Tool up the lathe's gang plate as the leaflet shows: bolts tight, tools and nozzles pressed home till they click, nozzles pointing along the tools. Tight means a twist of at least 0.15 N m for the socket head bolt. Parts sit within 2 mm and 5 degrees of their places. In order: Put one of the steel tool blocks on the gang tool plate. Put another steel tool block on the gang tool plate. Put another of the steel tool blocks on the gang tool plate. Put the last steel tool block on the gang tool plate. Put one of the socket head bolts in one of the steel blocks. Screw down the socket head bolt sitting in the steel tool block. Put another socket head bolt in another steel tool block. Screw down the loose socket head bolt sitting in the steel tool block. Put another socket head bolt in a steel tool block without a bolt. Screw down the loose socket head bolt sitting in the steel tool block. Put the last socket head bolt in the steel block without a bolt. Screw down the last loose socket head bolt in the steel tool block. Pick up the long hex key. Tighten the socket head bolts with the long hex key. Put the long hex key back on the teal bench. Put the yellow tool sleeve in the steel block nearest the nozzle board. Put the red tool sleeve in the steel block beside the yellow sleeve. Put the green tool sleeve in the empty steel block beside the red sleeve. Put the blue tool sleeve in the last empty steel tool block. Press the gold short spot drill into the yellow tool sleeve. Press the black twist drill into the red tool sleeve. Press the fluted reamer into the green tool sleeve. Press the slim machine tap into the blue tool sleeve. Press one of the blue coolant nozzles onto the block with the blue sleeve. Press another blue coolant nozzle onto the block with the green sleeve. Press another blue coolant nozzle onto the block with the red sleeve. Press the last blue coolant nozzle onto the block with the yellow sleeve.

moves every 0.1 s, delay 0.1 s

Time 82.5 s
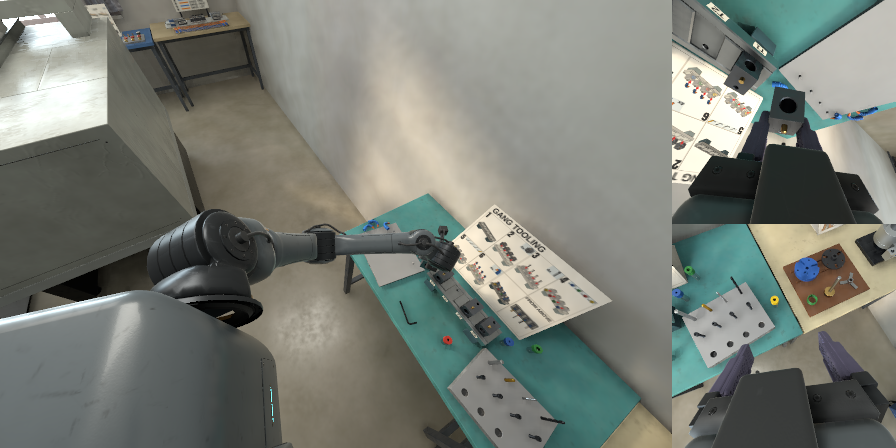C556 R609675181562579503520489403094e492652149 L591690339526588540414502551040e489635324 E576556

L542496467504524496500
L541498467505523496500
L535505470504520496500
L528512476503516497500
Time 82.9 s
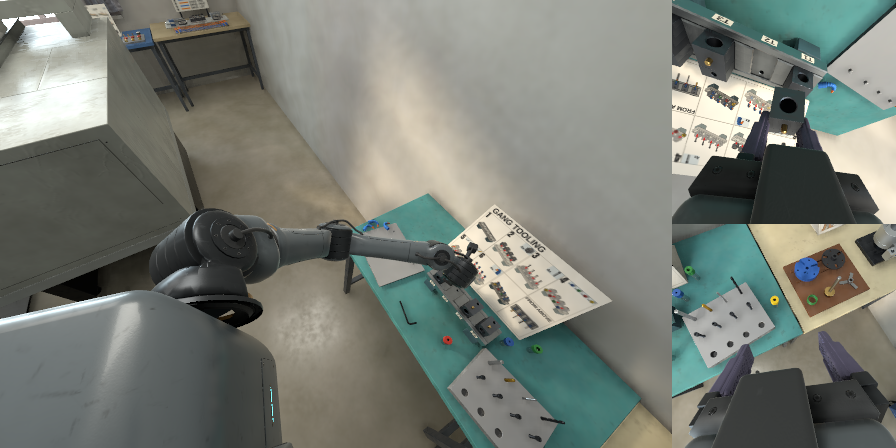C556 R609675181562579503520489403094e492651149 L609690324543584532438501579040e500629324 E576556

L516520487502510498500
L507523496
L501521500
L500516501
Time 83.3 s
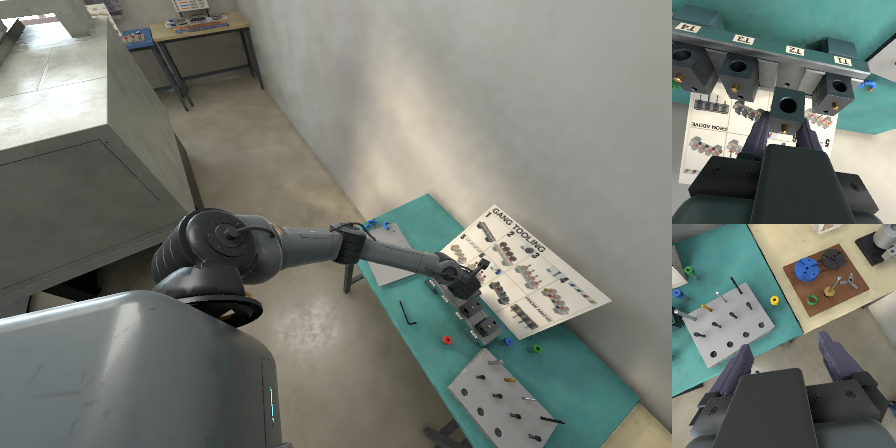C556 R609675181562579503520489403094e492651149 L617699317550582527452500588040e506626320 E576556

L501509500
L501503501
hold
L500498501
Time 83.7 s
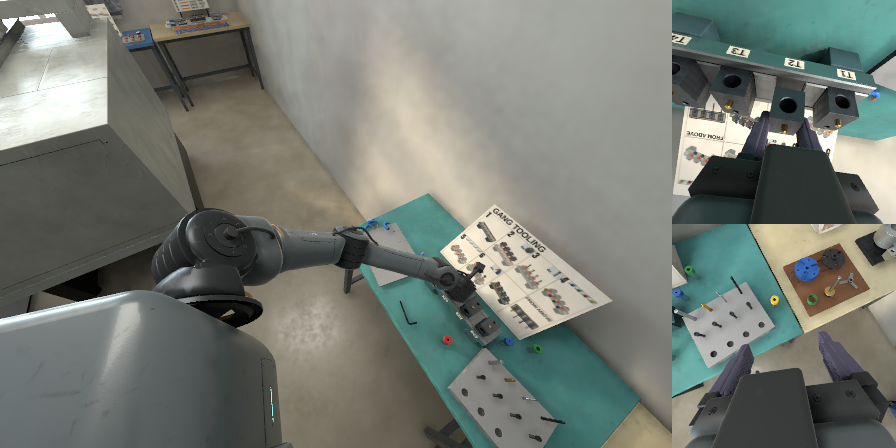C556 R609675181562579503520489403094e492652149 L617704317550582527452500588040e507626318 E576556

hold
hold
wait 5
L501500500502501502500
L501501499503501504500
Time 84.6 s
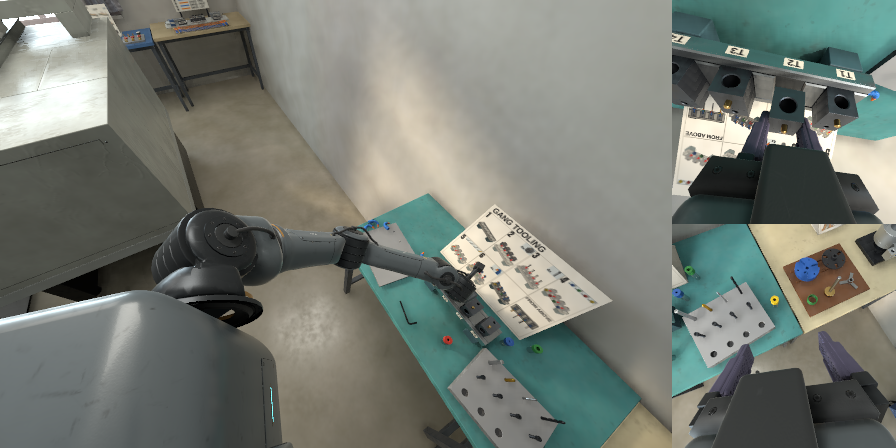C556 R609675181562579503520489403094e492652149 L617705317550582528452500588040e507627318 E576556

L502502498502500504500
L501503500501500503500
L500503501
L500503500
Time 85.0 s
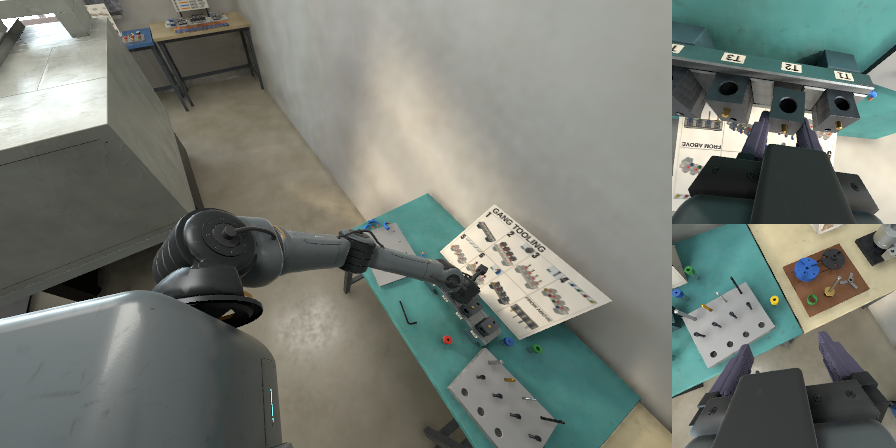C556 R609675181562579503520489403094e492652149 L617707317545584529453495588040e511625315 E576556

L501502500500500500500
L501501500
L502500500
L502500500
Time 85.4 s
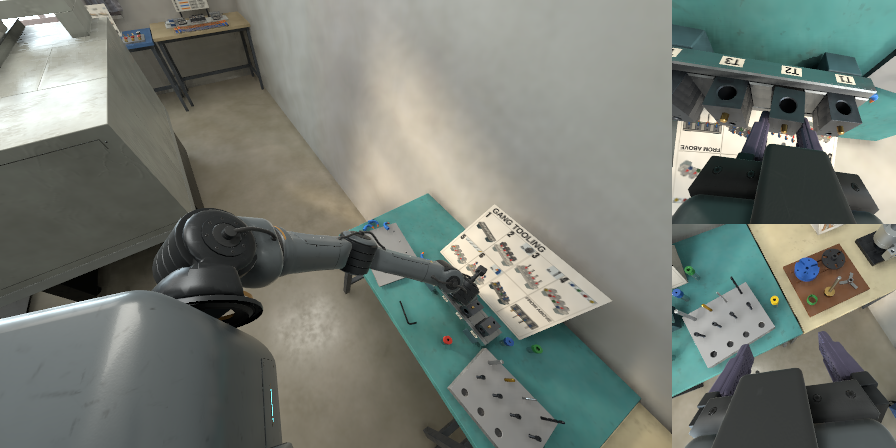C556 R609675181562579503520489403094e492652149 L617708317545584529453495588040e512625313 E576556

L503499500
L503498500
L502498500500500498500
L501499500499500496500
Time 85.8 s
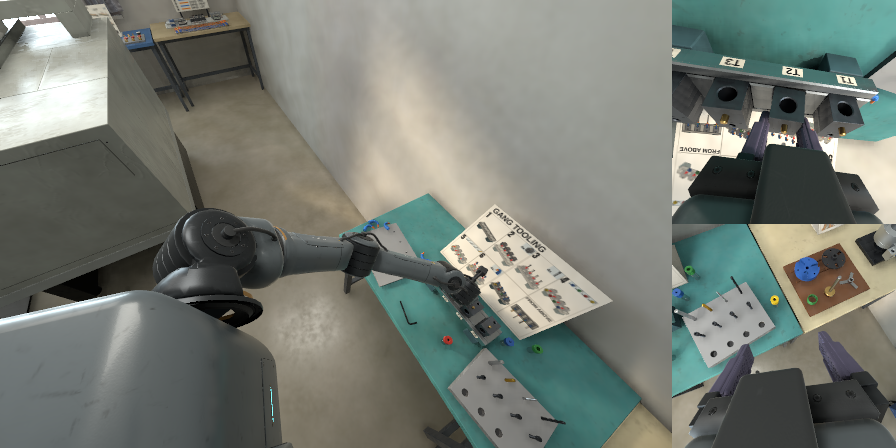C556 R609675181562579503520489403094e492651149 L618709316545585529453494588040e513624312 E576556

L501500500499500495500
L500501501499500495500
L500501501499500496500
L500502501
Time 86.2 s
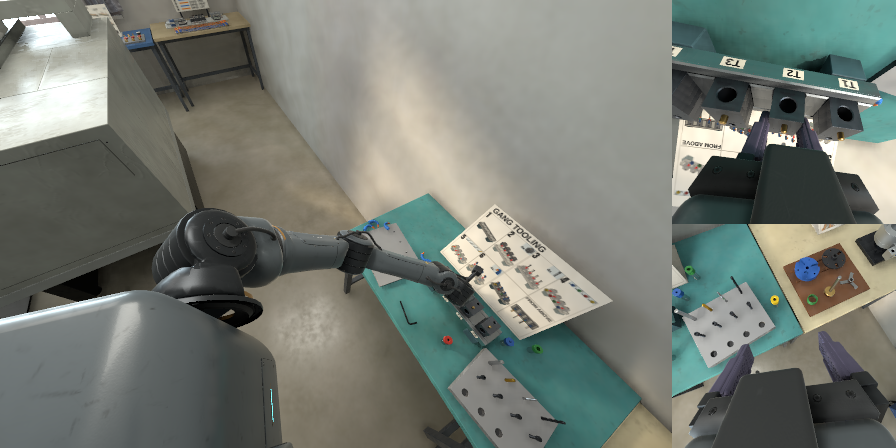C556 R609675181562579503520489403094e492652149 L617709317550582528452499588040e510626314 E576556

hold
hold
hold
L500498500
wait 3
L501500500500500500514
L501500500500500500512
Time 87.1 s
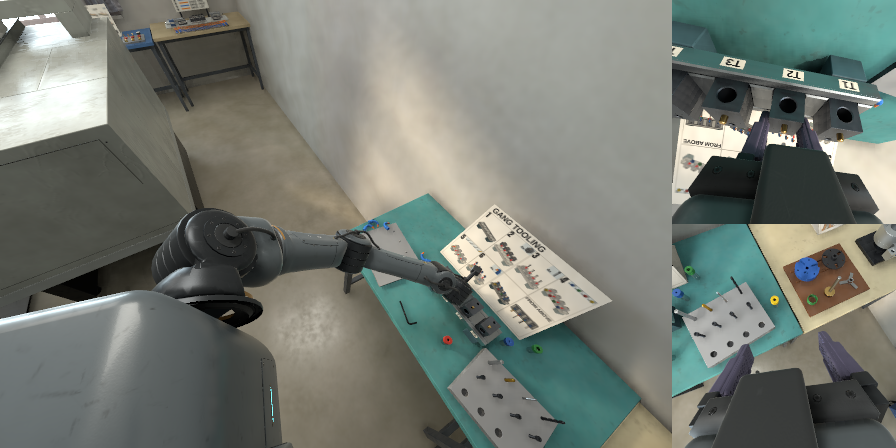C556 R609675181562579503520489403094e492652149 L617709317551582528452500588040e509627315 E576556

hold
hold
hold
hold
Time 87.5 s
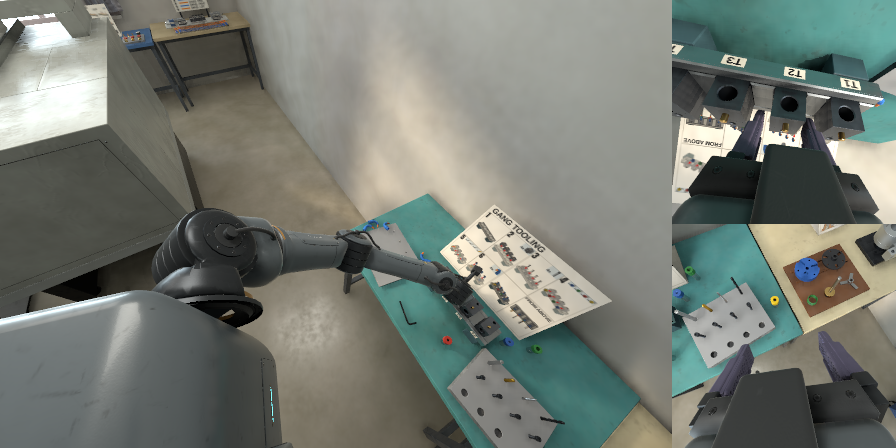C556 R609675181562579503520489403094e492652149 L617709317551582528452500588052e509627315 E576556

L500498500
L500493501
L500486501
L500478501
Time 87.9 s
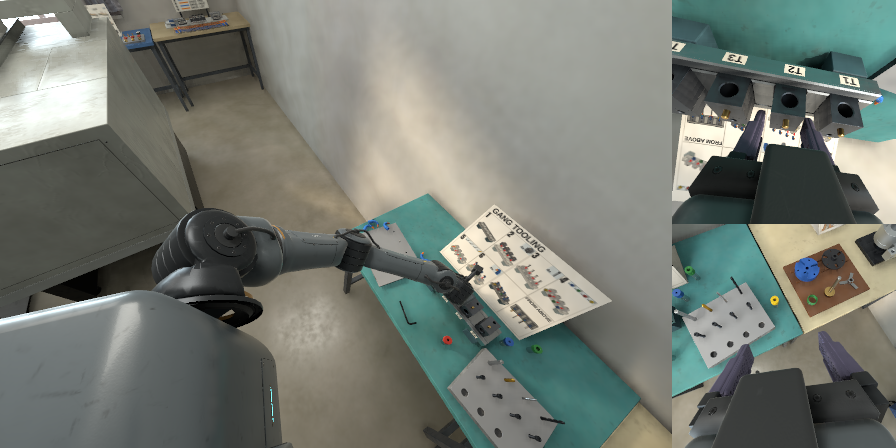C556 R609675181562579503520489403094e492652149 L617707317551582528452500588052e508627316 E576556

L500475500
L500479501
L500487500
L500494500
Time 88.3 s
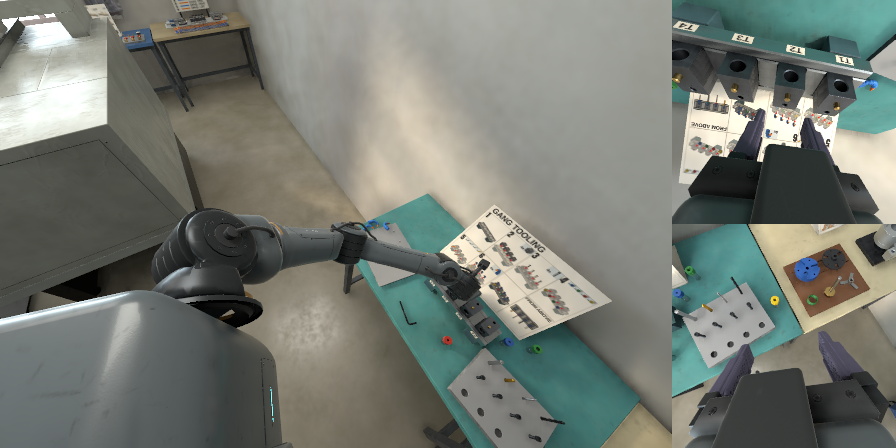C556 R609675181562579503520489403094e492652149 L617697317551582528452500588052e506626320 E576556

hold
hold
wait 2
L500501499
hold
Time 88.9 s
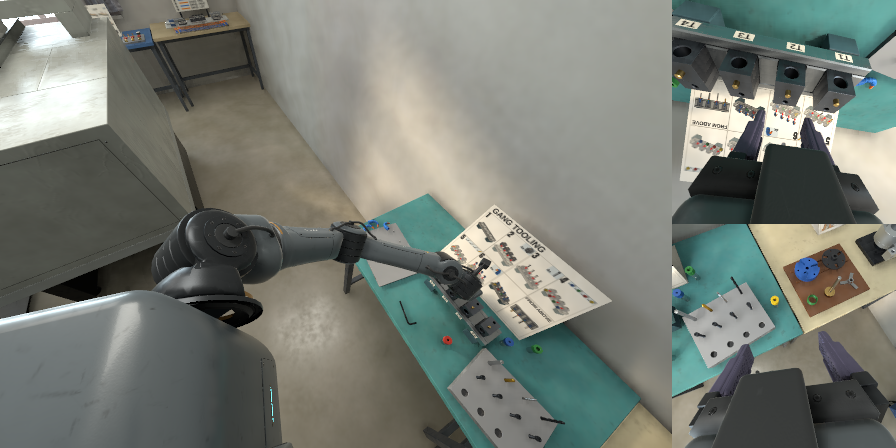C556 R609675181562579503520489403094e492652149 L617697317551582528452500588052e506625321 E576556

L499501499
hold
hold
hold
B501498497
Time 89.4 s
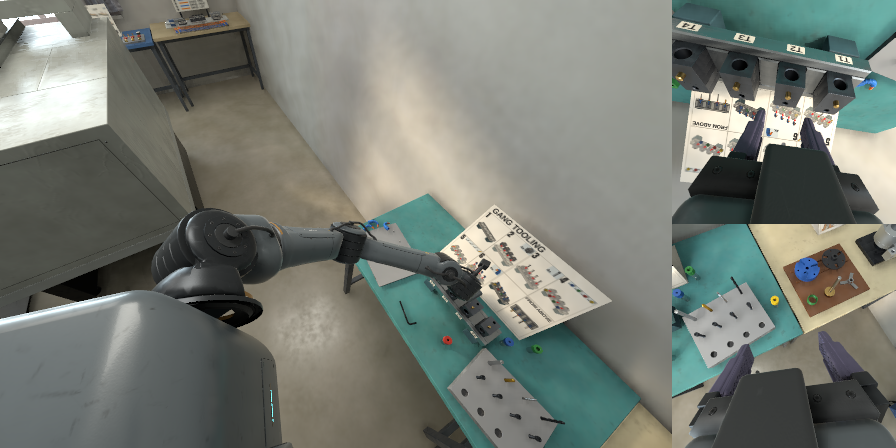C556 R609675181562579503520489403094e492652149 L617697317551582528452500588052e506626321 E576556

B504491485
B507481468
B510471453
L502500496 B513465443
